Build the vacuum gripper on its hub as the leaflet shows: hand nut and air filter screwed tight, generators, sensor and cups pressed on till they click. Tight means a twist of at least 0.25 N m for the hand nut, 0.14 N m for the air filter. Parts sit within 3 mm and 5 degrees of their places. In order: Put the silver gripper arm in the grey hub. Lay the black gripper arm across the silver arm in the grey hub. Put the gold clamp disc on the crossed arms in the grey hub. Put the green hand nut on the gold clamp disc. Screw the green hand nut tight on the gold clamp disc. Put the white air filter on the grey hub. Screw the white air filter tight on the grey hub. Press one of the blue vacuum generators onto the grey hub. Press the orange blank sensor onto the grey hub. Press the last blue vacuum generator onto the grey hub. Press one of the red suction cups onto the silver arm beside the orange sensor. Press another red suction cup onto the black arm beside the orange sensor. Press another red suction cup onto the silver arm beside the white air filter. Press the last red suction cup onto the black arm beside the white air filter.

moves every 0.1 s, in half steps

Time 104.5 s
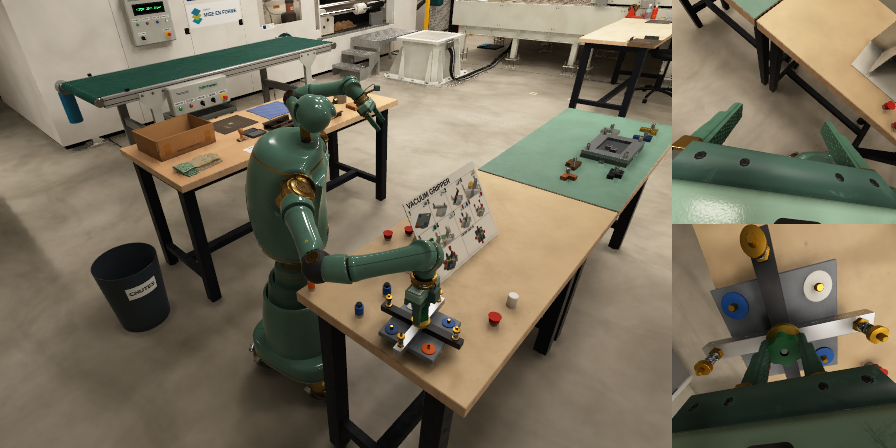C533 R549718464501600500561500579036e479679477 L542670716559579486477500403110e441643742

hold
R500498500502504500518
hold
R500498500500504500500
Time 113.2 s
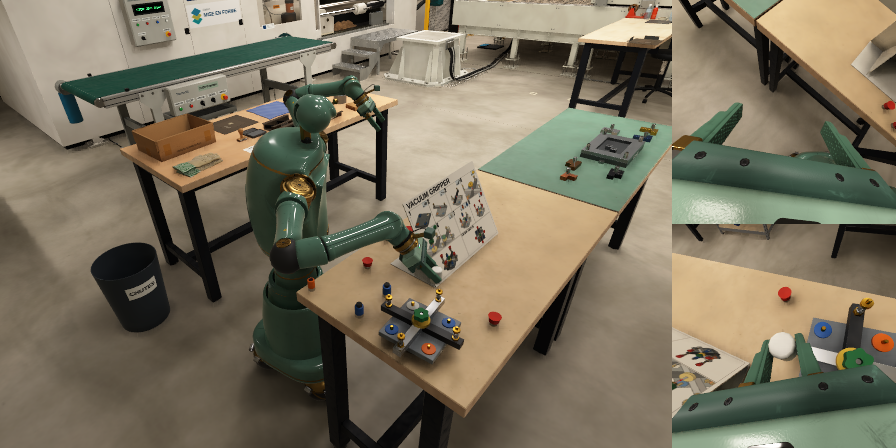C533 R563701488566574486480499402031e457666473 L542670716559579486477500403110e441643742

R397512492
R413532491e405476517
R434548494
R462550496
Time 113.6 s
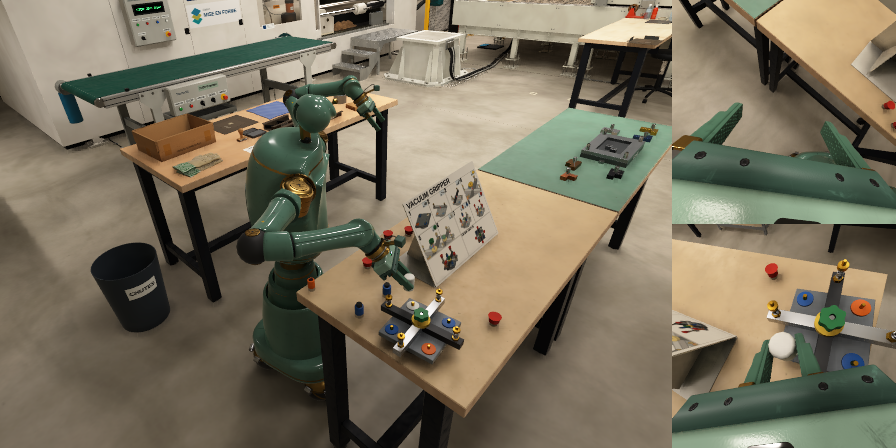C533 R544707486566574486480500402031e438660477 L541670716559579486477500403110e441643742

R482544497
R494532498
R496518500
R498508500
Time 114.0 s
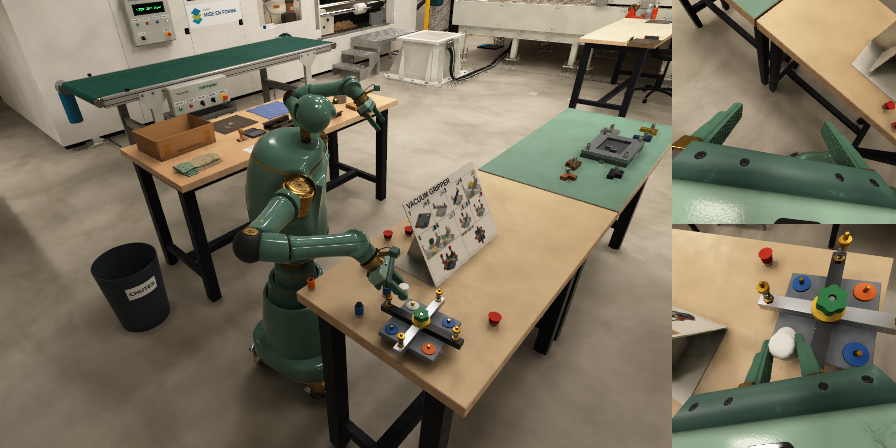C533 R542714486565575487480500402031e436660477 L542670716559579486477500403110e441643742

hold
hold
hold
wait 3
R508500500
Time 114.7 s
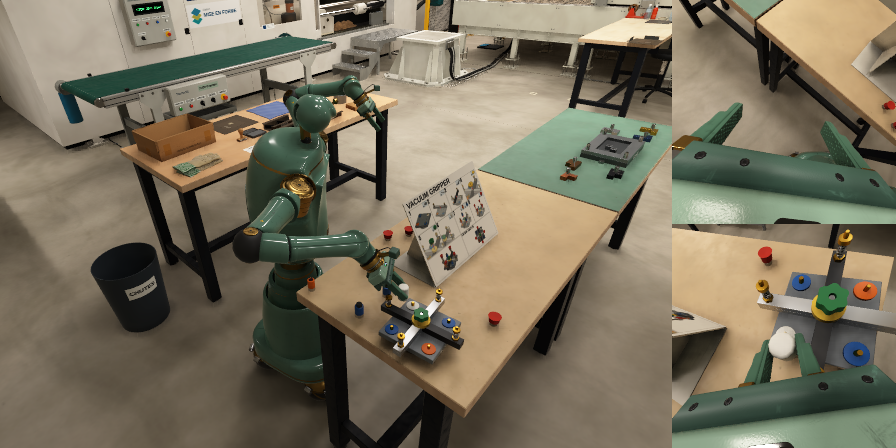C533 R542714486565575487480500402031e436660477 L542670716559579486477500403110e441643742

R516502497
R524502495
R526502495
R524504495
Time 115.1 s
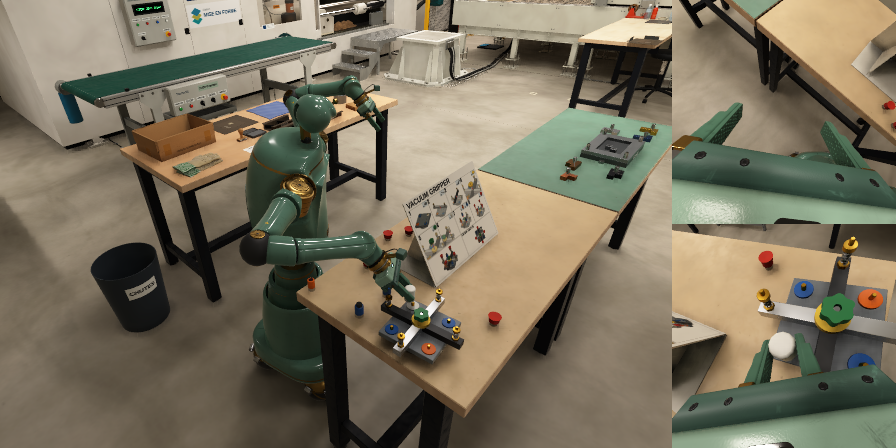C533 R547715485565575487480500402031e441661476 L542670716559579486477500403110e441643742

R518504497
R510506497
R502510498
R498512498
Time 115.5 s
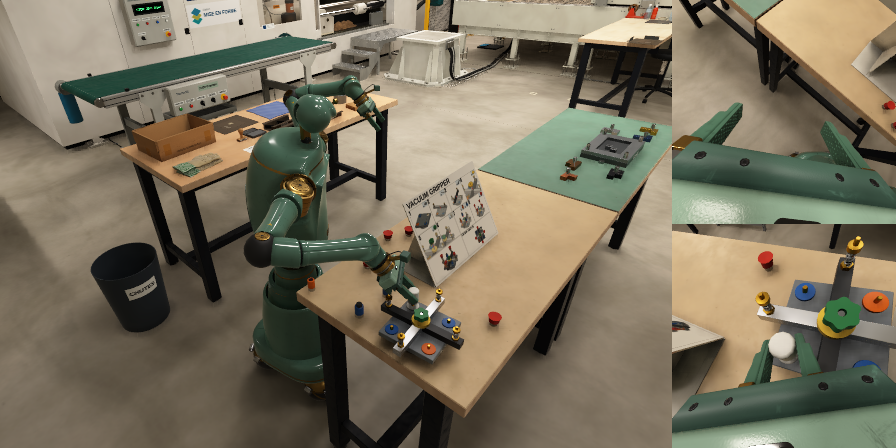C533 R549717484565575487480500402031e444662475 L542670716559579486477500403110e441643742

R498512500
R500512500
R500512500
hold
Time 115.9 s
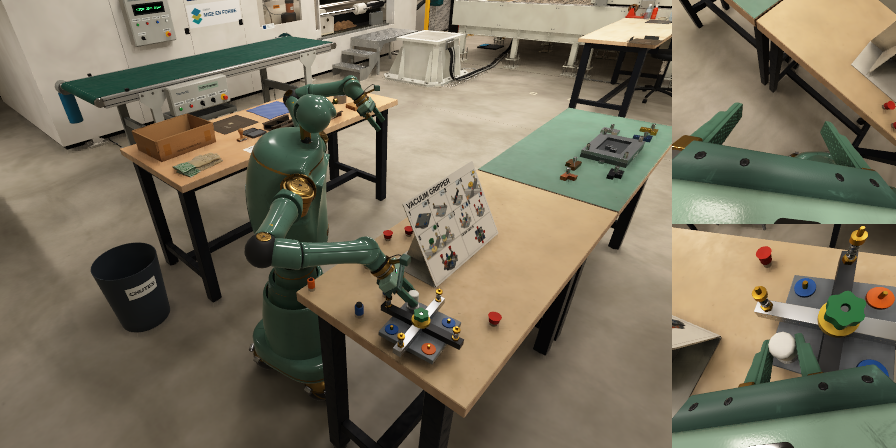C533 R549720484565575487480500402031e444662475 L542670716559579486477500403110e441643742

hold
R498500500500500500514
R498500500500500500513
hold
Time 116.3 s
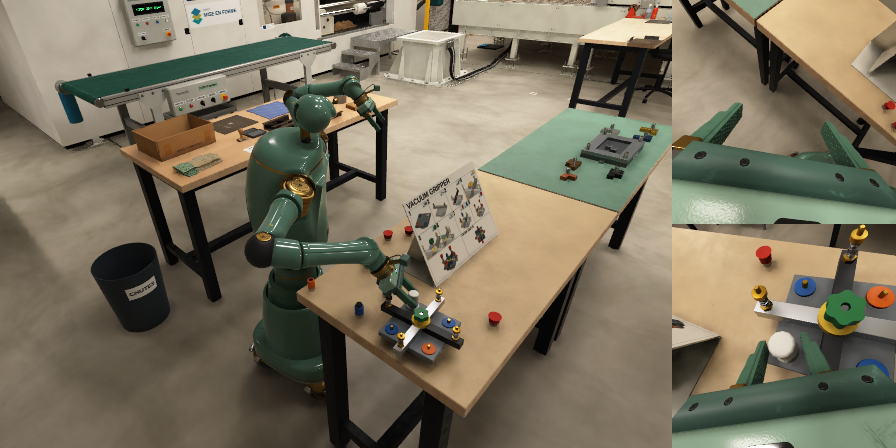C533 R549720484565575487480500402044e444662475 L542670716559579486477500403110e441643742

R500500500
R500496500
R500476500
R500456500498498500500
R498448500492490506500
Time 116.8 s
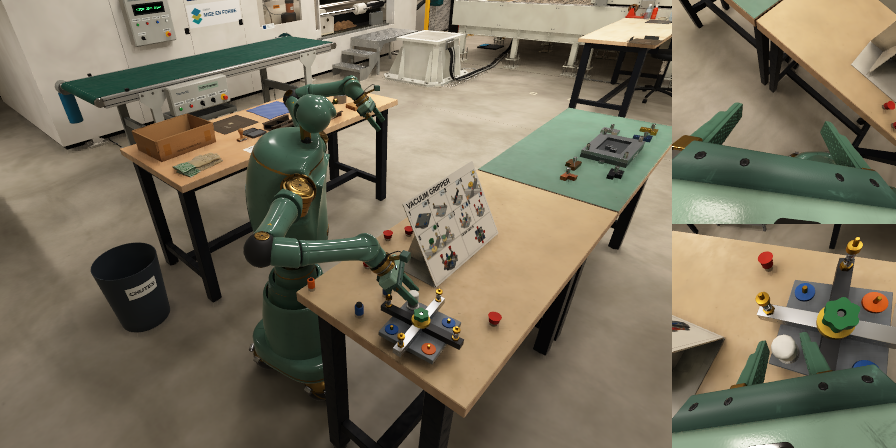C533 R549715484565575487481499402044e443662475 L542670716559579486477500403110e441643742

R498452500485480513500
R498468502479468519500
R496486502473460526500
R496494500472454528500
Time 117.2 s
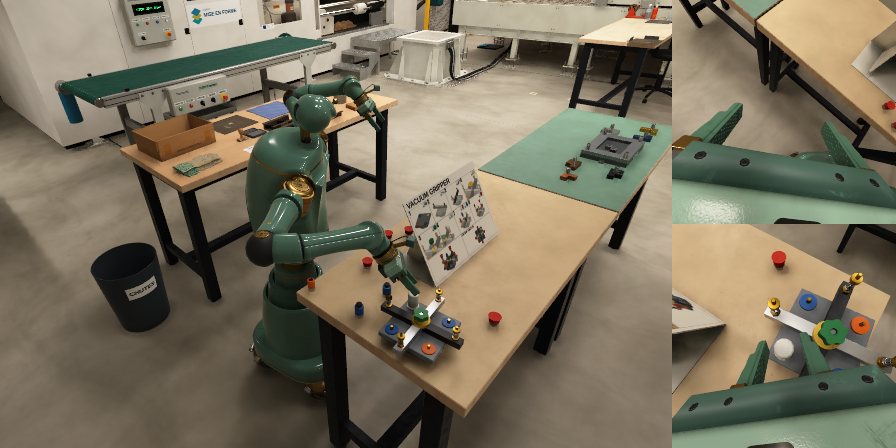C533 R548708484557581488504483401044e446661475 L542670716559579486477500403110e441643742

R496496500471452526500
R496494502473450526500
R496494500476448527500
R498496500477448525500
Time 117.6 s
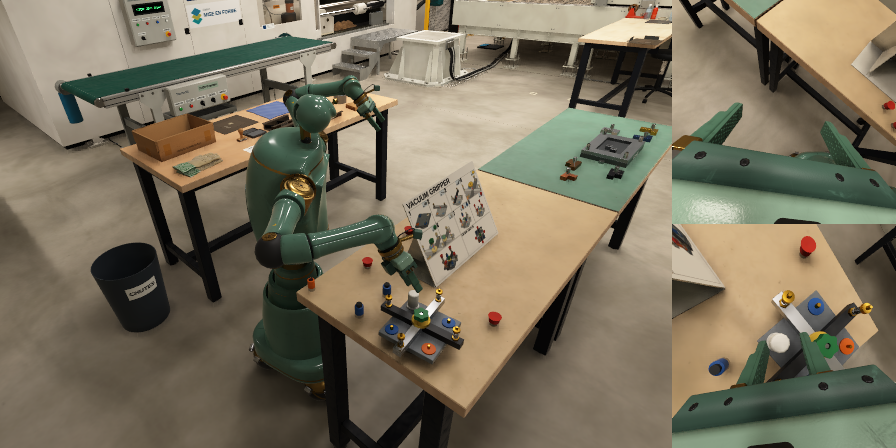C533 R547707485545589491543470415044e452663474 L542670716559579486477500403110e441643742

R496498500479446525500
R496498500481446525500
R498500500483446525500
R500504502487444525500
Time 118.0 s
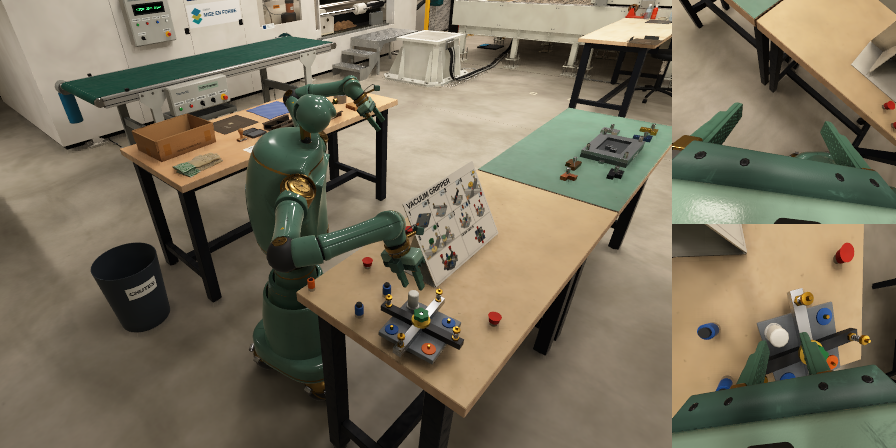C533 R547707485531595494578471444044e460666473 L542670716559579486477500403110e441643742

R500506502489444523500
R498506500489444523500
R498506500491442523500
R498506500493442522500e536506504
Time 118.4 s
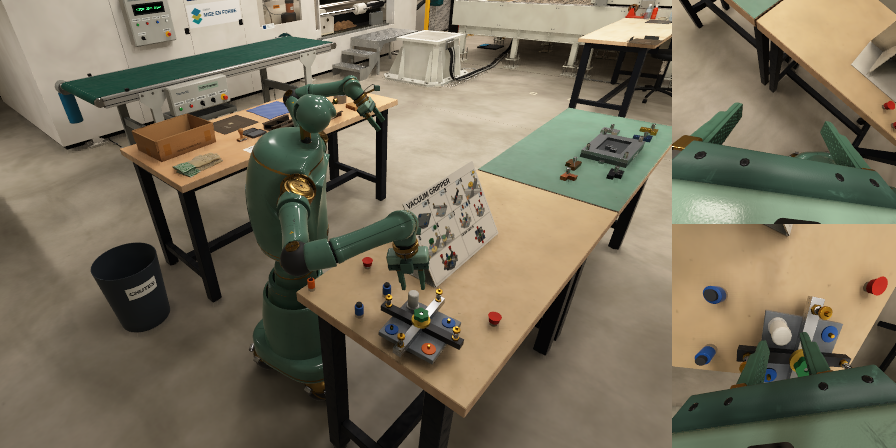C533 R547708485516599497597483484044e468670474 L542670716559579486477500403110e441643742

R500506500495446520500
R500504500497452516500
R498506500499460514500
R498504500501468512500
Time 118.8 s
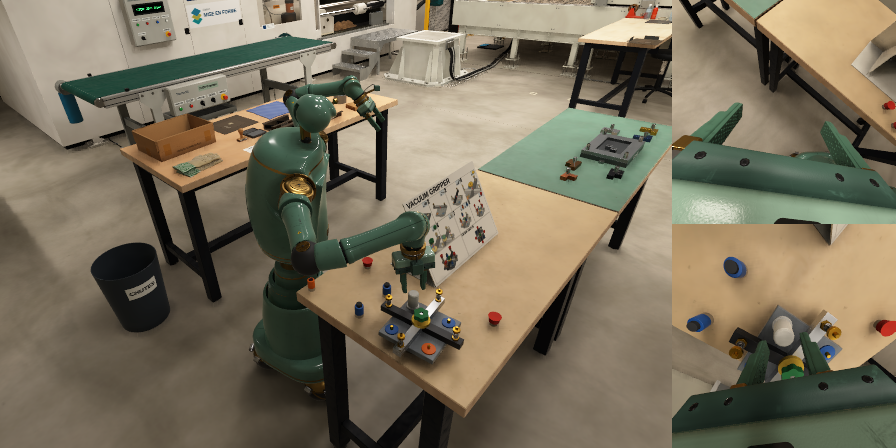C533 R547709485504600499598496520044e474670475 L542670716559579486477500403110e441643742

R500504500501474510500
hold
R500500500500496502500
hold
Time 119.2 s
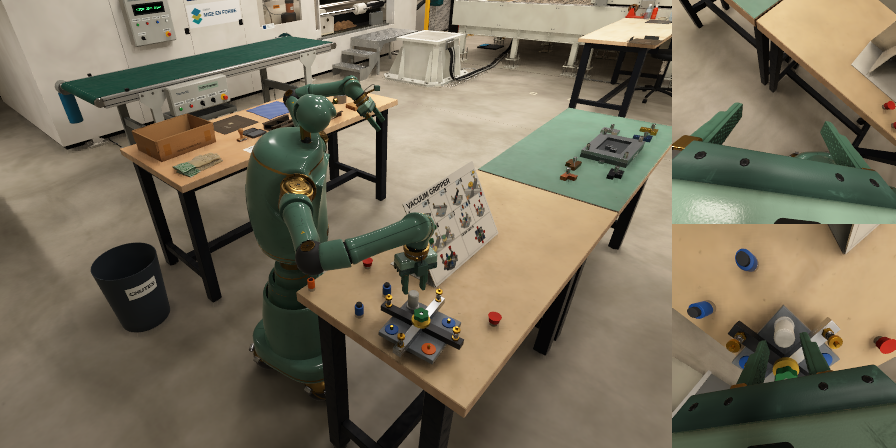C533 R547710485500600500595500532044e477670476 L542670716559579486477500403110e441643742

hold
hold
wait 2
R500518500
R500536500
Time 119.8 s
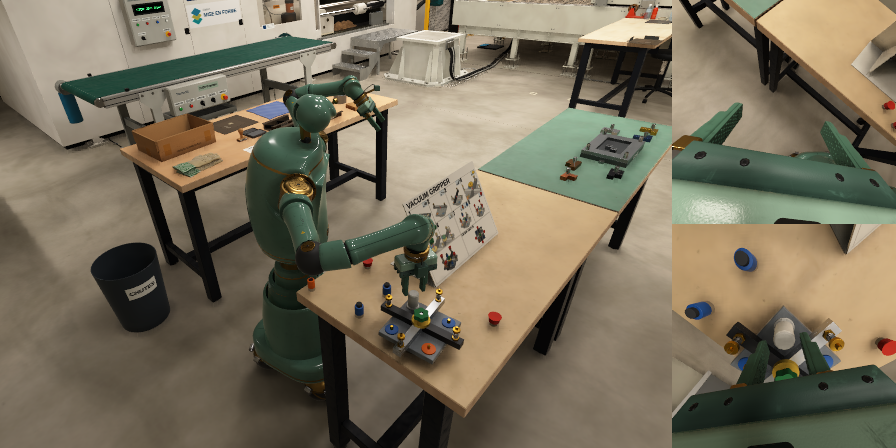C533 R547713485500600500595500532044e477671476 L542670716559579486477500403110e441643742

R500540500
R500530500
R500516500
hold
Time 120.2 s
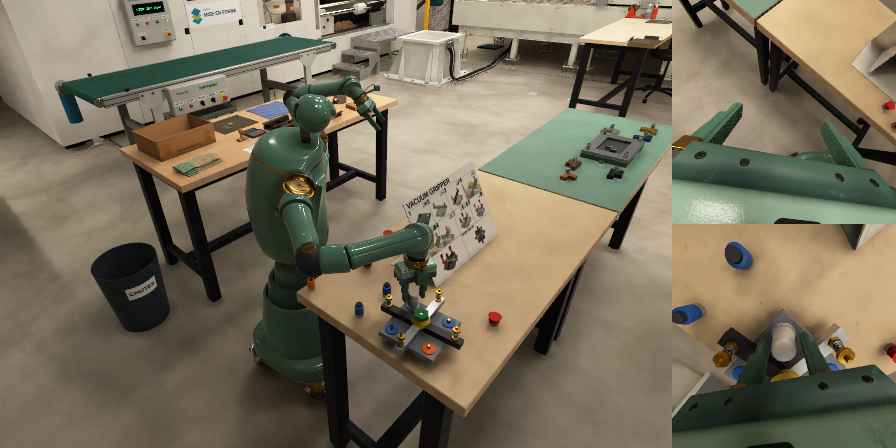C533 R547718485499600500595501532044e476672476 L542670716559579486477500403110e441643742

hold
hold
R498500500500500498460
R498500500500500500460
R500498500500500500469
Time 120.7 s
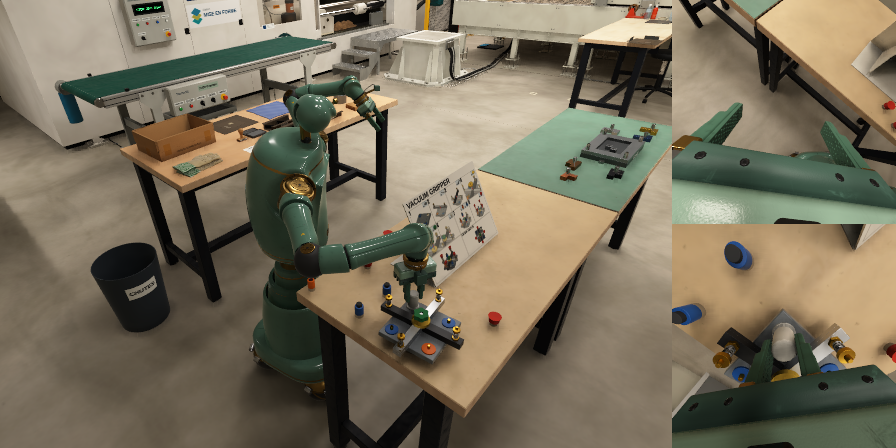C533 R547718485500600500595500532030e476672475 L542670716559579486477500403110e441643742

hold
R500500500
R500502500
R500502500500524500500
R500502500500570500500
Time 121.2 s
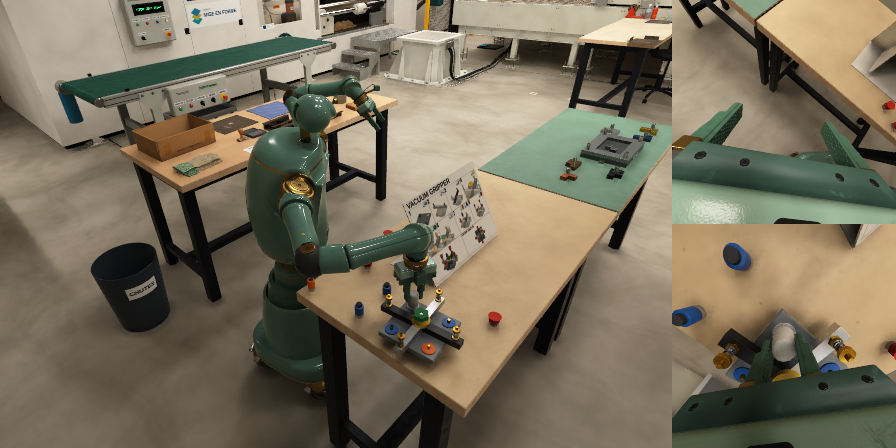C533 R547718485500600500597500525030e476672475 L541670716559579486477500403110e441643742

R500502500500602500500
R500502500502612500500
R500502500502616500500
R500502500502616500500
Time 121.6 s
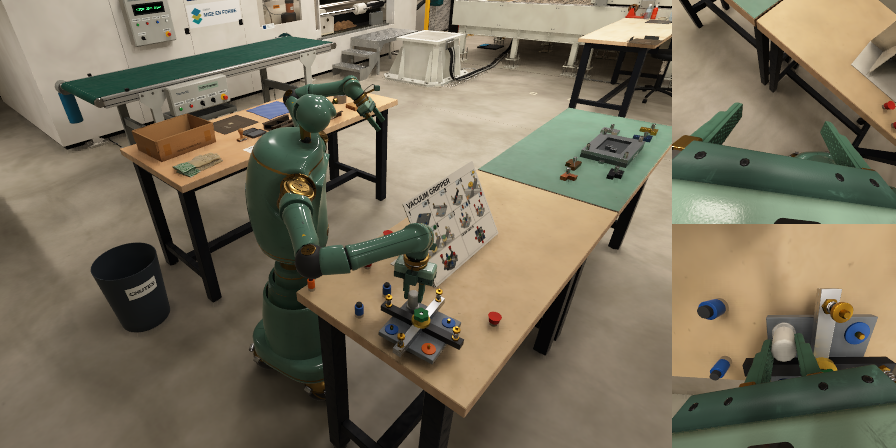C533 R547718485499600500586501448030e476674476 L542670716559579486477500403110e441643742

R500502500502614500500
R500502500502614500500
R500502500502614500500
R500502500502614500500
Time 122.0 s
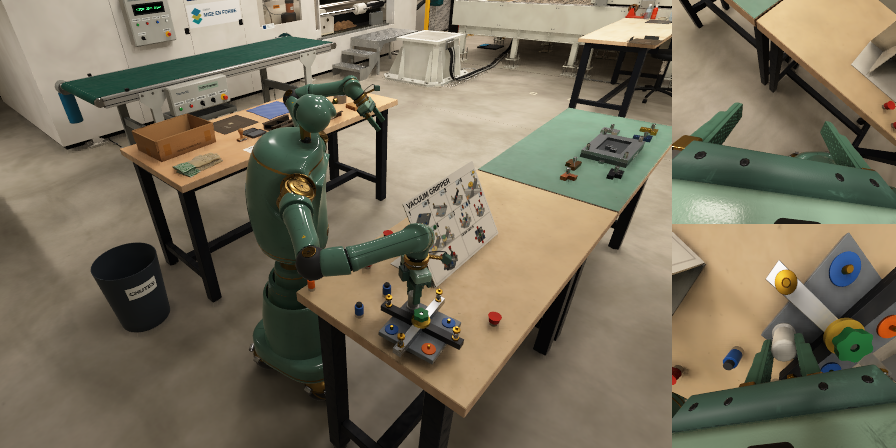C533 R547718485499600500518500402030e476675476 L542670716559579486477500403110e441643742

R500502500502614500500
R500502500502614500500
R500502500502614500500
R500502500502614500500
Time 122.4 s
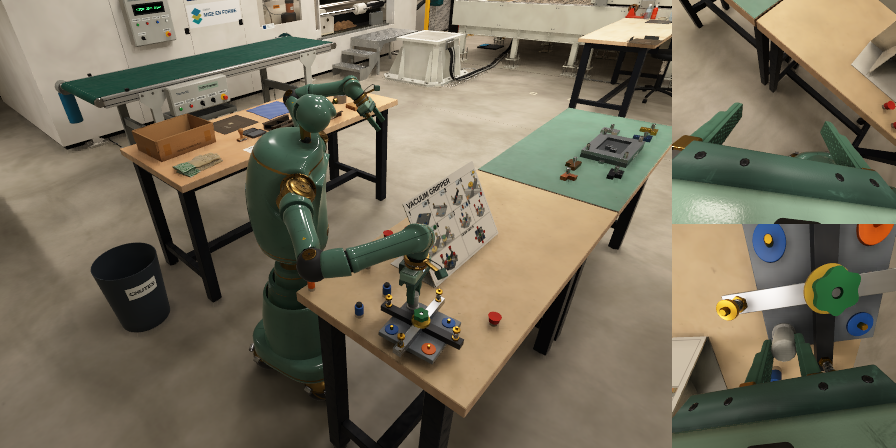C533 R547718485499600501437500422030e477677476 L542670716559579486477500403110e441643742

R500502502502614498500
R500502502502614498500
R500502502502612500500
R500502502502614500500
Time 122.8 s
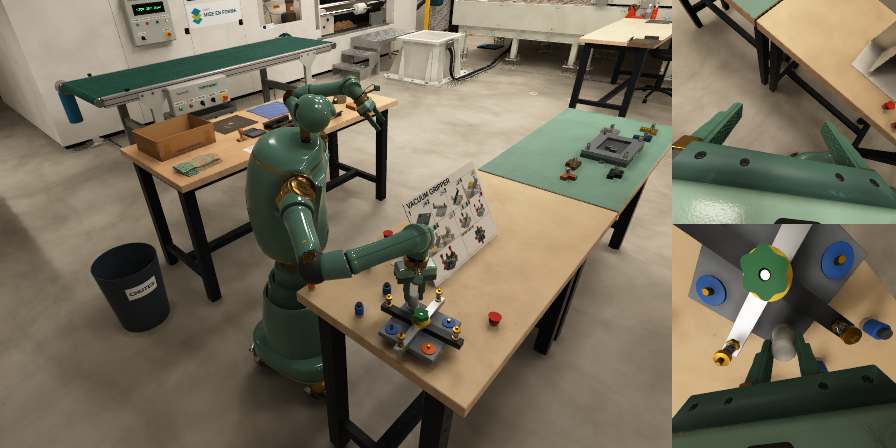C533 R547718485500600501400500495030e477680477 L542670716559579486477500403110e441643742

R500502502502614498500e494502498
R500502502502614498500
R500502502502614500500e494498498
R500502502502614500500
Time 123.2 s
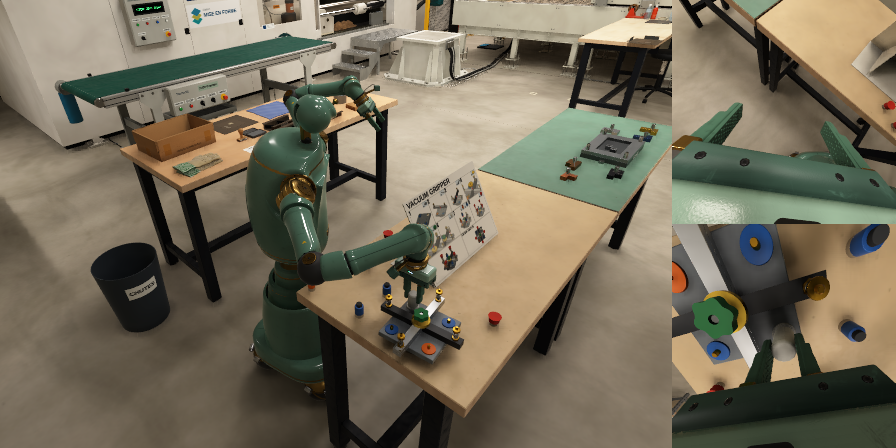C533 R547718485500600500431500572030e477680476 L542670716559579486477500403110e441643742

R500502502502614498500e498500500
R500502502502614498500
R500502502502614500500
R500502502502614500500
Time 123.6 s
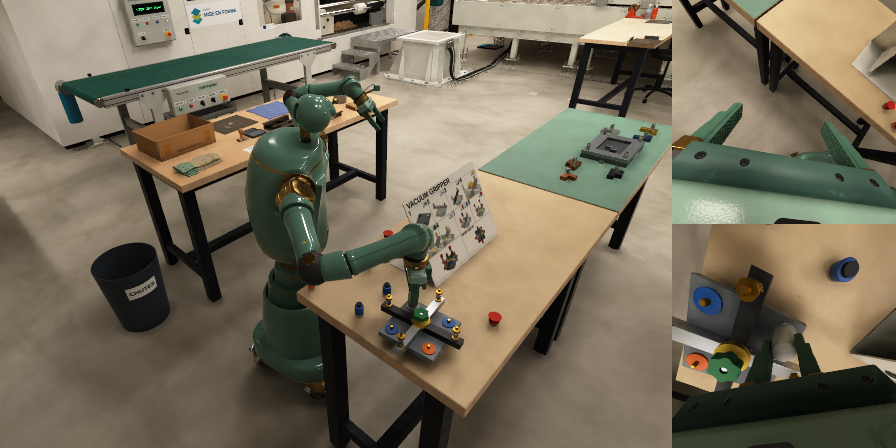C533 R547718485500600500509500600030e477681477 L542670716559579486477500403110e441643742

R500502502502588500500
R500502502502542500500
hold
hold
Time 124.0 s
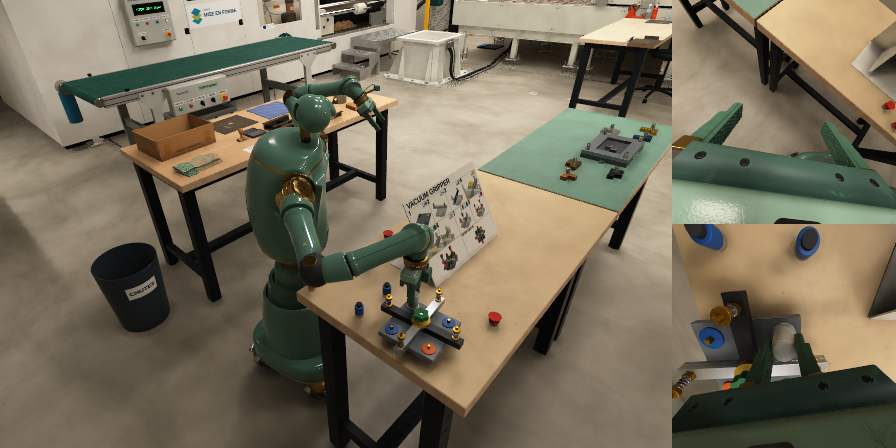C533 R547719485500600500547500588030e478683477 L541670716559579486477500403110e441643742

R500502502502500500514
hold
hold
hold
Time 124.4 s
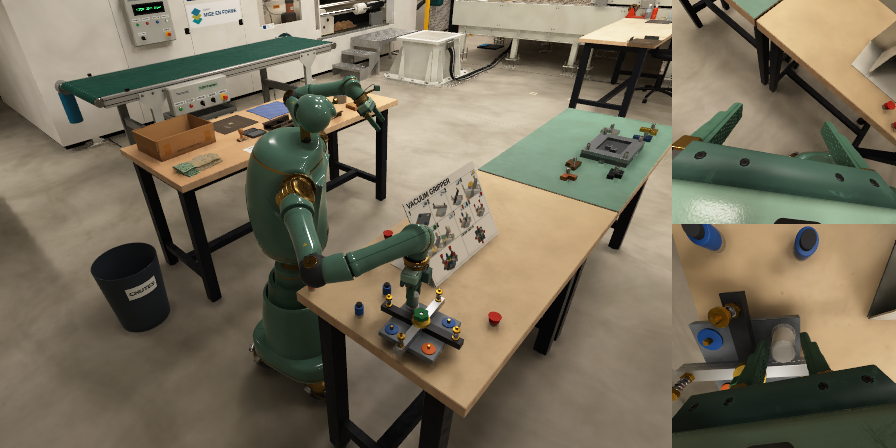C533 R547719485500600500547500588044e478683477 L542670716559579486477500403110e441643742

R498498500500490498500
R500498498500450498500
R500496498498406500500
R498496500498386500500
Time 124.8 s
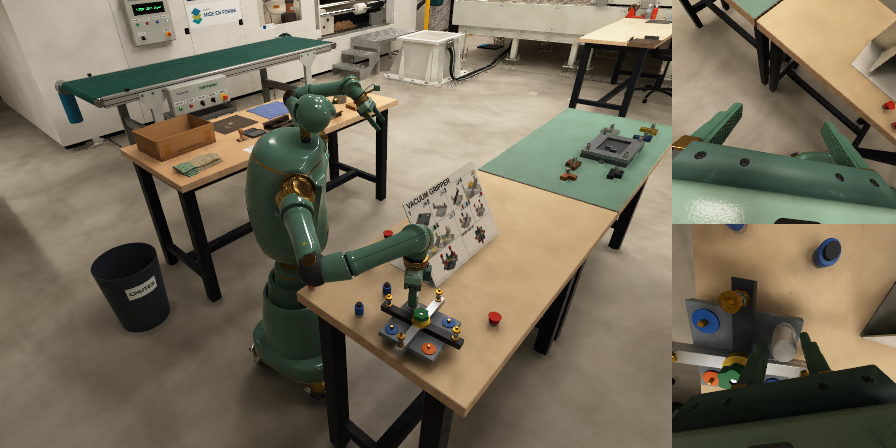C533 R547719485500600500513500599044e477681477 L542670716559579486477500403110e441643742

R498498500500382500500
R500500500500382500500
R500500498498382500500
R500498500498382500500
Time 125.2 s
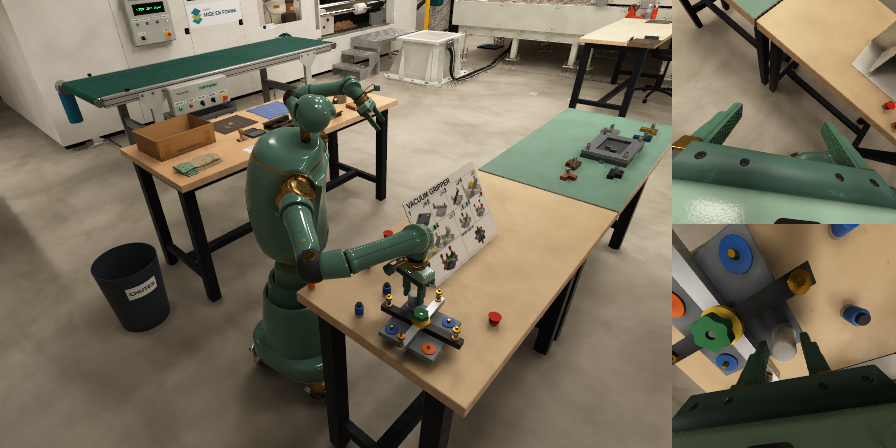C533 R547719485500600501432500573044e476678476 L542670716559579486477500403110e441643742

R500498500500382500500
R498500500500382500500
R498500500500382498500
R500498500500382498500
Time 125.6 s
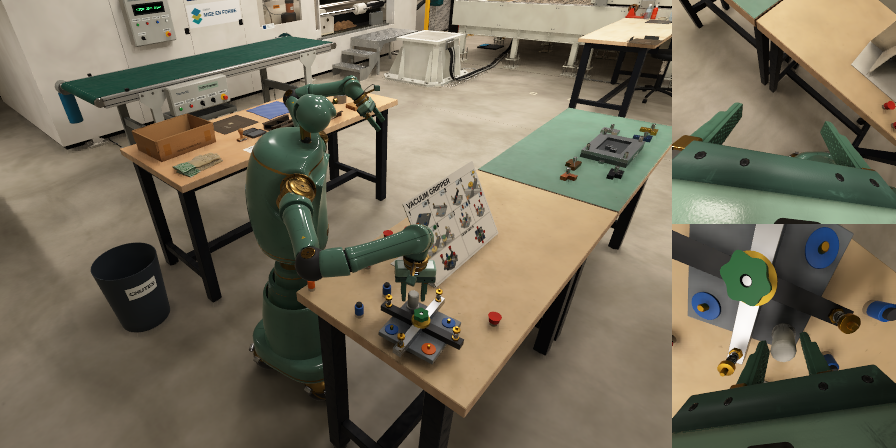C533 R547719485500600501400500493044e476675476 L542670716559579486477500403110e441643742

R500498500498382500500
R500500500498382500500
R500500500500382500500
R498498500500382500500
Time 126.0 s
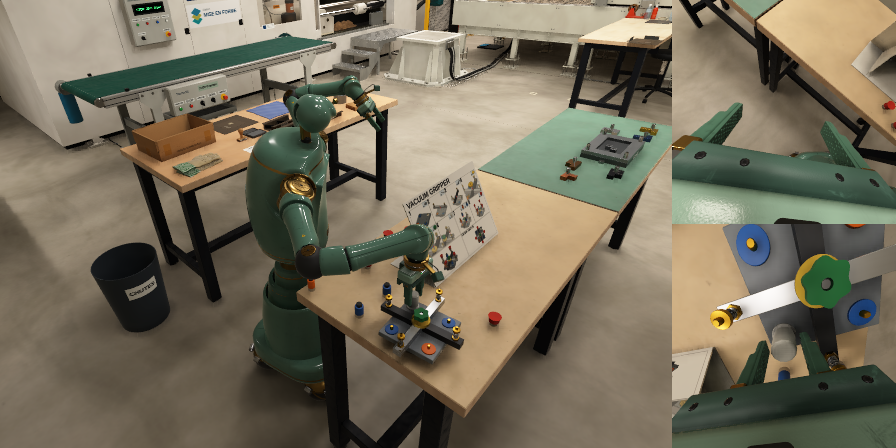C533 R547719485499600501442500419044e476674476 L542670716559579486477500403110e441643742

R500498500498380498500
R500500500498380498500
R498500500500382500500
R500498500500382500500
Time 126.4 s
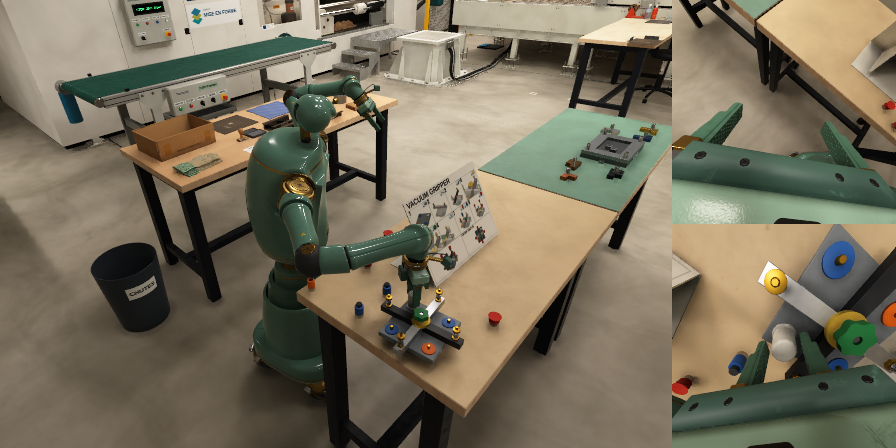C533 R547719485499600500527501404044e476672475 L542670716559579486477500403110e441643742

R500498500500382500500
R500498500498382500500
R498500500498382500500
R498500500500382500500
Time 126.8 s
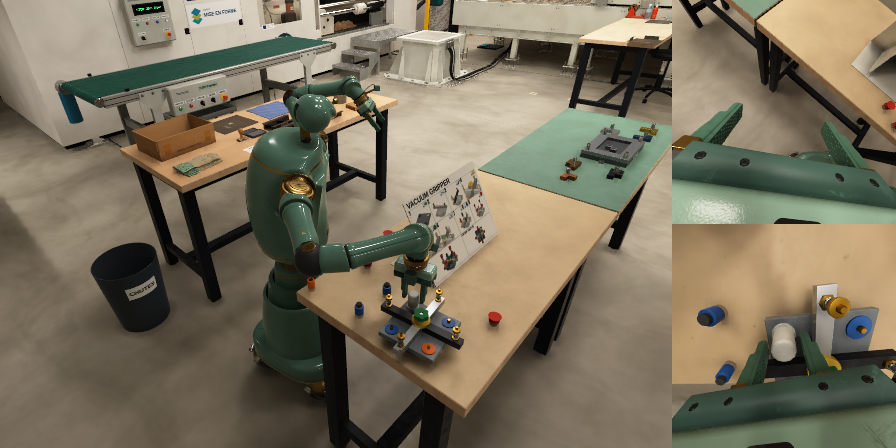C533 R547719485500600500592500460044e476671475 L542670716559579486477500403110e441643742

R500500500500382500500
R500500500500382500500
R498498500500390500500
R498498500500432500500
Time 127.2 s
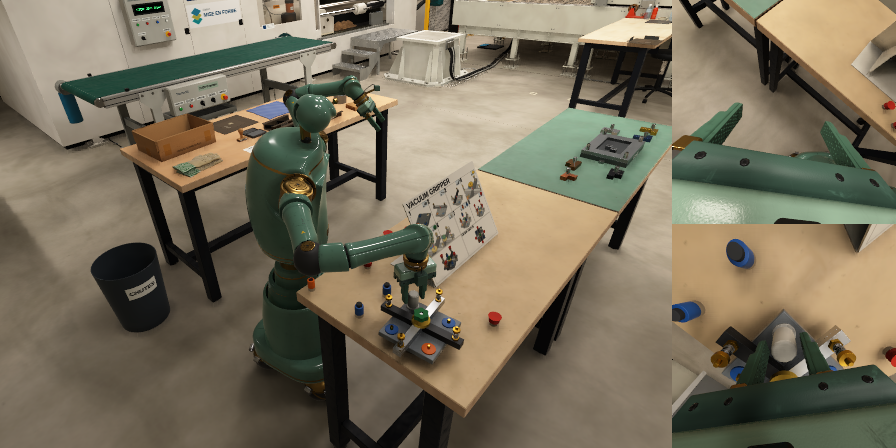C533 R547719485500600500590500544044e475670475 L542670716559579486477500403110e441643742

R500500500500476500500
hold
R500500500500500500500
hold
R498498500500500500460
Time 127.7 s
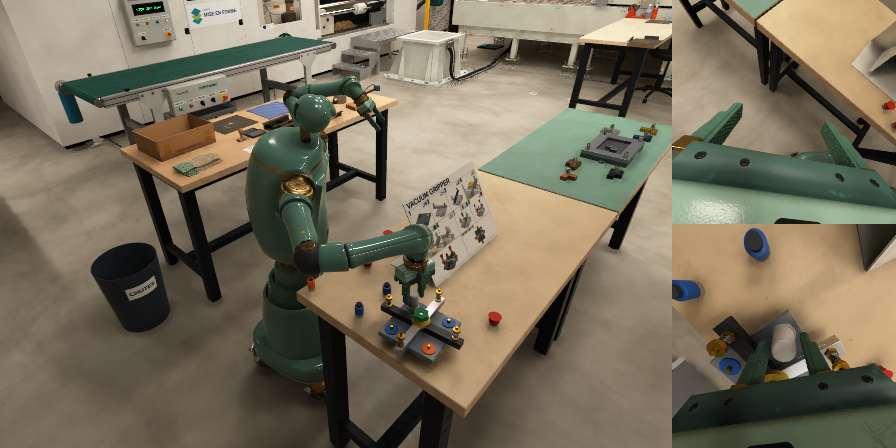C533 R547719485500600500585500553044e475670475 L542670716559579486477500403110e441643742

R500498500500500500460
R500498500500500500460
R500500500500500500490
R500500500500508500490
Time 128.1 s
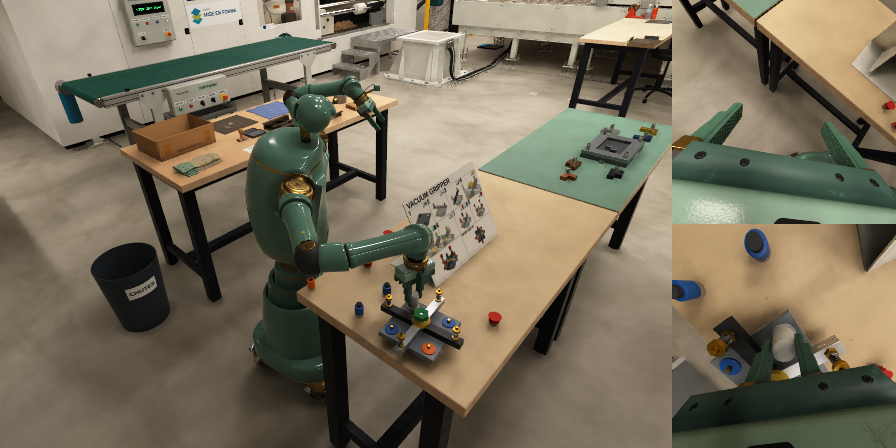C533 R547719485500600500585500553030e475670475 L542670716559579486477500403110e441643742

R500500500500548500490
R500500500500588500500
R500500500500608500500
R500500500500612500500
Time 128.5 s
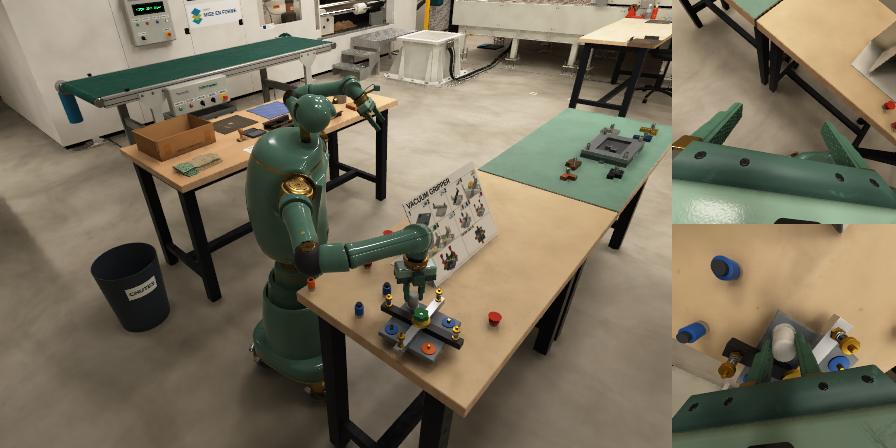C533 R547719485500600500600500502030e476671475 L542670716559579486477500403110e441643742

R500500500500612500500
R500500500502612500500
R500500500502614500500
R498500500502612500500
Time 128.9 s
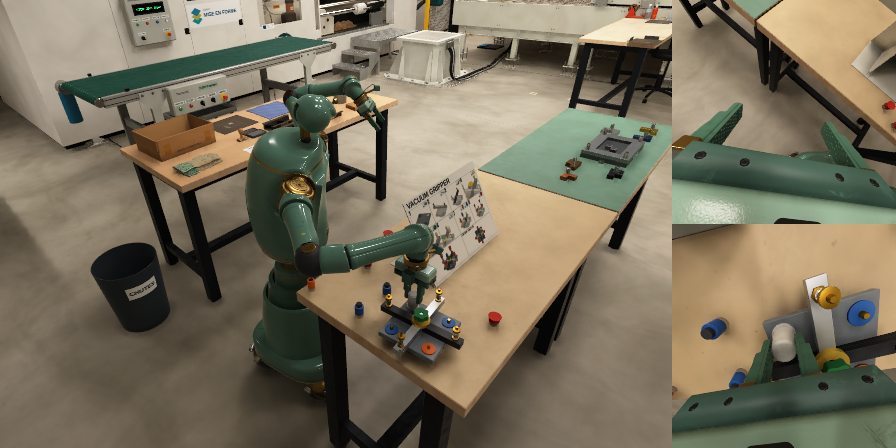C533 R547719485499600500568501427030e476672476 L542670716559579486477500403110e441643742

R498500500502612500500
R498500500502612500500
R498500500502612500500
R498500500502612500500
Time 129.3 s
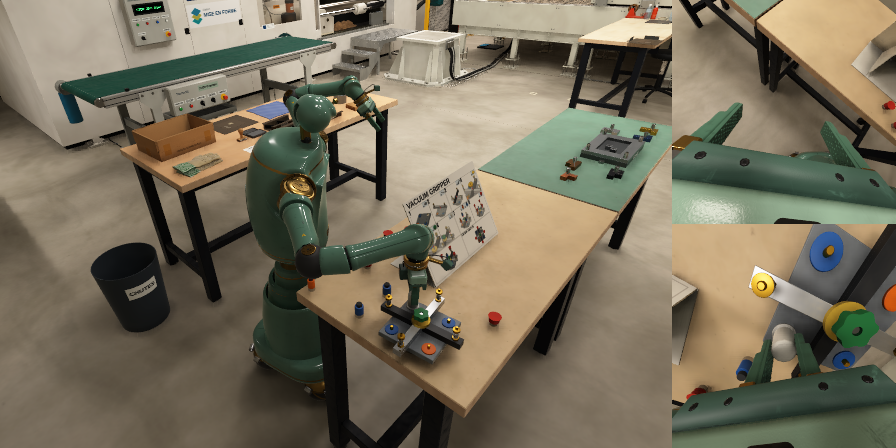C533 R547719485499600500491500400030e476674476 L542670716559579486477500403110e441643742

R498500500502612500500
R498500500502612500500
R498500500502614500500
R498498500502612500500
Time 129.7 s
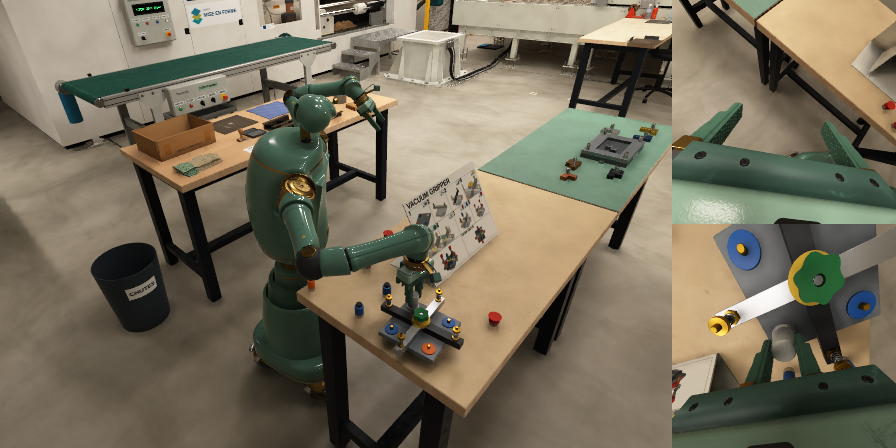C533 R547719485499600500420500441030e476675476 L542670716559579486477500403110e441643742

R498498500502612498500
R498498500502612498500
R498498500502612498500
R500498500502612498500
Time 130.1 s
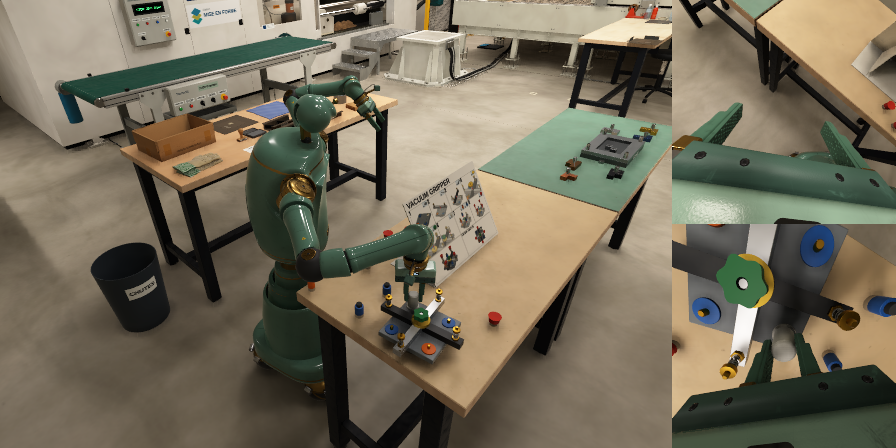C533 R547719485500600500402500520030e476677476 L542670716559579486477500403110e441643742

R500498502502612498500
R500498500502612498500
R500498500502612498500e498504500
R500498500502612498500
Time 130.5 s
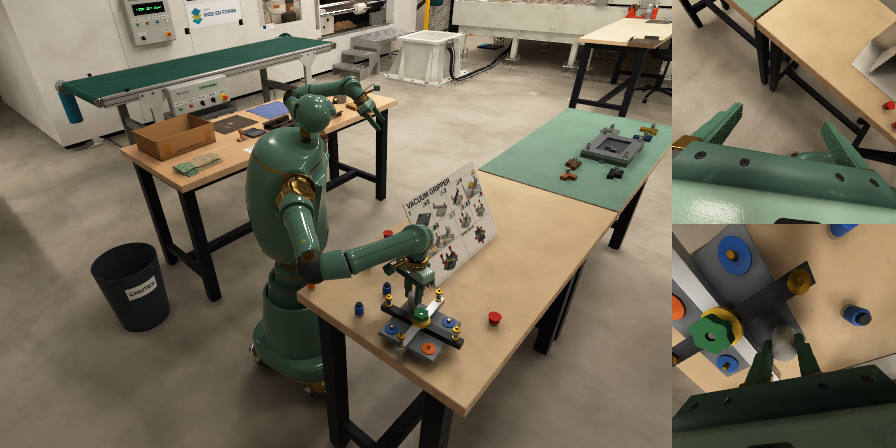C533 R547719485500600500450500587030e476679476 L542670716559579486477500403110e441643742

R500498500502612498500
R500498500500610500500
R500498500500600500500
R500498500500590498500
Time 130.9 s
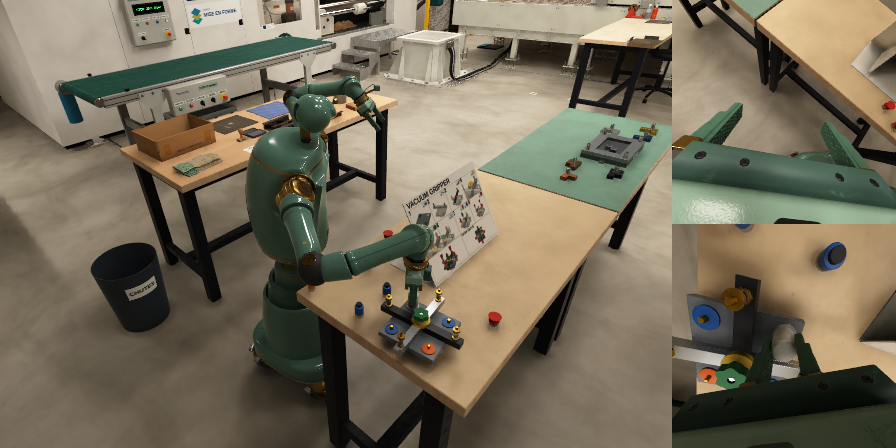C533 R547719485500600500527500596030e477681477 L542670716559579486477500403110e441643742

R500498500500572498500e506530508
R500498500500538498500
hold
hold
